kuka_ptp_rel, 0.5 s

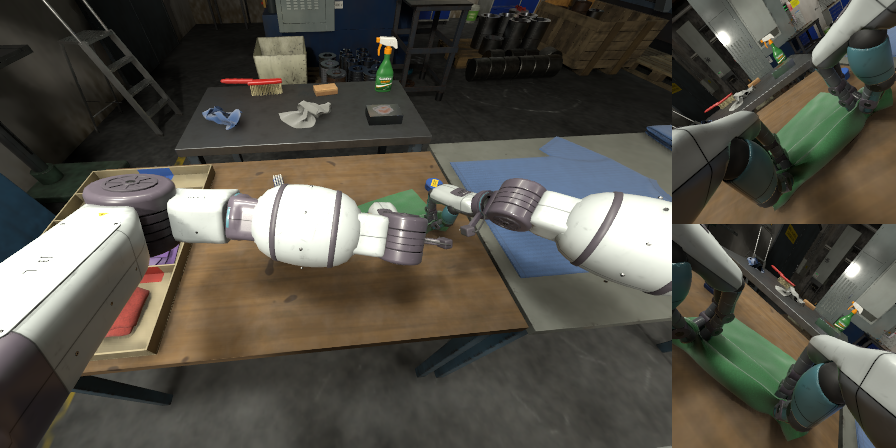R joints 60 74 -55 119 40 -39 38, 656 -335 842, 17 2 -99, 93 32 17, 0, tips 21 43 154, 29 63 155, 6 63 154. L joints 96 13 -99 112 22 -96 100, 610 -165 842, 16 3 -99, -99 1 -16, 1, tips 24 -51 150, 30 -73 154, 6 -72 153. Torso joints 454. Base. Head -6 50. Camera 206 -7 1406, 63 -6 -77, -10 -100 0

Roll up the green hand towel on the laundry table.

R: PTP_REL {A1 1.83, A2 -0.72, A3 -0.17, A4 -0.65, A5 4.24, A6 -2.84, A7 -2.93}
R: GRIP(0.0)
L: PTP_REL {A1 -0.03, A2 0.54, A3 1.62, A4 -0.30, A5 2.69, A6 0.83, A7 -1.18}
L: GRIP(0.0)
L: SET_thumb({thumb_x 0.0, thumb_y -1.1, thumb_z -0.8})
L: SET_index({index_x 0.5, index_y 1.8, index_z -0.2})
L: SET_middle({middle_x 0.2, middle_y 1.2, middle_z -0.4})
